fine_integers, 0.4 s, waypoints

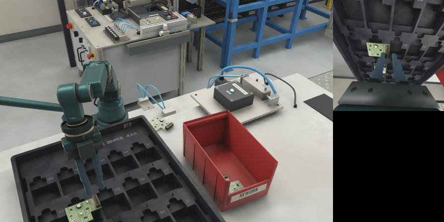R 365 -170 101, 26 0 -96, 0 100 0, 21. Camera 893 -258 712, -70 37 -61, 47 88 0
36474,-17007,10099,15,28739,54,2083

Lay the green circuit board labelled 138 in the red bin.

37165,-17461,6580,34,28791,-49,2083
